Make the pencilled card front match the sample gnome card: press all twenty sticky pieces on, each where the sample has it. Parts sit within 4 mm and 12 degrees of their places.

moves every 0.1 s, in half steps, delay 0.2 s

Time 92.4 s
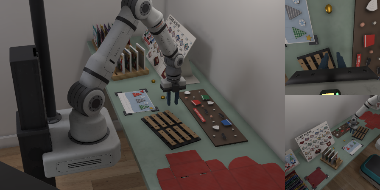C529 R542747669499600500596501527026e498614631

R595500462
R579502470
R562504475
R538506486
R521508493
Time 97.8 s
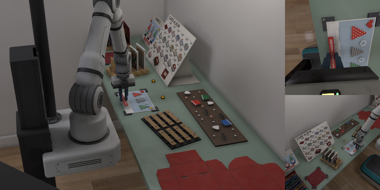C529 R477754693500600500596500527015e465613650

R500500500
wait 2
R502506499
R502512499
R502514499
R500510500
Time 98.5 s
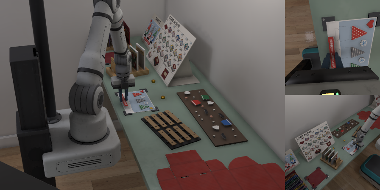C529 R477755693500600500596500527015e466613651

R500506500
R500504500500500500504
hold
hold
hold
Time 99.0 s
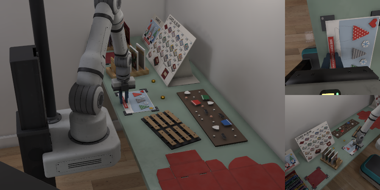C529 R477757693500600500596500527015e466615653

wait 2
R500494500
R500488500500500500481
hold
R500496500
hold
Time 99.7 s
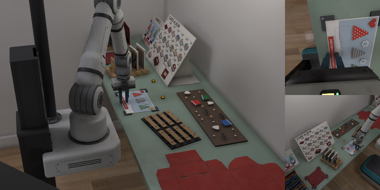C529 R477756693500600500596500527019e466614652

R500498500
hold
R500500500
R500508500
R500514500
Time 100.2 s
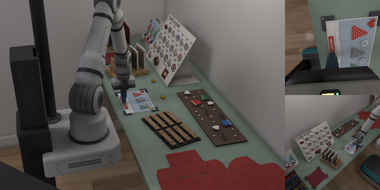C529 R477756693500600500596500527000e466614651

R500512500
R500508500
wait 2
R500498500
R504486498500500500540
R517466489500506500540
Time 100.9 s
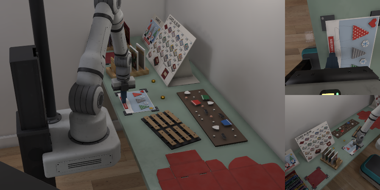C529 R477757693500600500596500527000e466615652

R534450475500516500540
R559456458500526500540
R578470443500534500534
R596486434500540500500
R606494426499544498500
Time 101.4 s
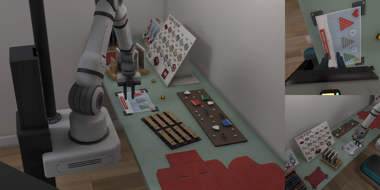C529 R489747685500600500599500510034e471608642

R609500424499546498500
R609500424500548500500
R609500424500548500500
R611500423499546498500
R610502422499546498500
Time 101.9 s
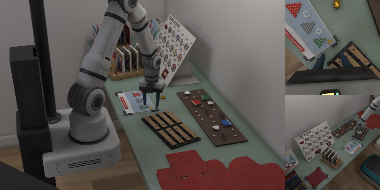C529 R517747666499600501595501469050e486607630

R610500422499546498500
R611500423497546499500
R610500426497546499500
R609500424499546498500
R611500423499548498500
